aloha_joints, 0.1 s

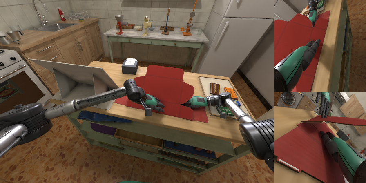R joints 56 25 -24 17 97 -84 -116, 563 -275 770, 13 37 -92, 15 91 39, 30, tips 56 104 75, 27 143 96, 4 154 102, -18 145 97, -40 123 85. L joints 62 30 -74 102 53 -65 10, 453 -22 862, -1 13 -99, -53 84 12, 28, tips 55 -104 74, 27 -143 97, 5 -151 105, -17 -145 97, -40 -123 85. Torso joints 278. Base. Head 4 39. Camera 121 7 1337, 72 5 -69, 7 -100 0
[1.081, 0.516, -1.295, 1.781, 0.927, -1.129, 0.174, 0.29, 0.055, -0.104, 0.074, 0.027, -0.143, 0.097, 0.005, -0.151, 0.105, -0.017, -0.145, 0.097, -0.040, -0.123, 0.085, 0.982, 0.438, -0.420, 0.295, 1.698, -1.465, -2.018, 0.31, 0.056, 0.104, 0.075, 0.027, 0.143, 0.096, 0.004, 0.154, 0.102, -0.018, 0.145, 0.097, -0.040, 0.123, 0.085, 0.278, 0.000, 0.000, 0.000, 0.066, 0.676]

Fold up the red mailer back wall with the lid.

[1.076, 0.497, -1.299, 1.737, 0.925, -1.118, 0.165, 0.28, 0.055, -0.104, 0.074, 0.027, -0.143, 0.097, 0.005, -0.150, 0.105, -0.023, -0.147, 0.094, -0.040, -0.123, 0.085, 1.032, 0.407, -0.450, 0.190, 1.659, -1.442, -2.072, 0.16, 0.057, 0.102, 0.078, 0.029, 0.132, 0.107, 0.007, 0.145, 0.111, -0.018, 0.144, 0.098, -0.040, 0.123, 0.085, 0.278, 0.000, 0.000, 0.000, 0.065, 0.676]
